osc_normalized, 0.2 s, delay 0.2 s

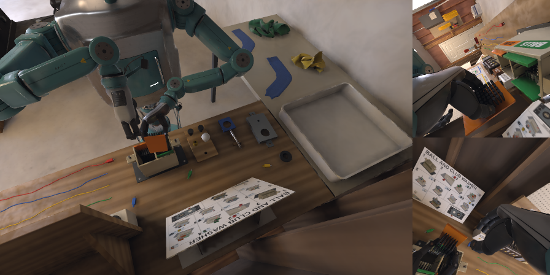R 434 -60 360, -1 2 -100, 97 -23 -1, 31, tips 15 25 124, 21 69 125, 4 72 125. L 416 -23 229, 93 -22 -31, 21 98 -4, 42, tips 18 -18 124, 22 -74 125, 5 -74 125. Base. Camera 831 3 863, -47 21 -86, 40 92 0

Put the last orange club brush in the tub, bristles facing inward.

[-0.002, 0.001, 0.001, 0.000, 0.000, 0.000, 0.30, 0.000, 0.000, 0.000, 0.000, 0.000, 0.000, 0.000, 0.000, 0.000, -0.006, -0.011, -0.002, 0.002, -0.006, -0.001, 0.44, 0.000, 0.000, 0.000, 0.000, 0.000, 0.000, 0.000, 0.000, 0.000, 0.000, 0.000, 0.000]
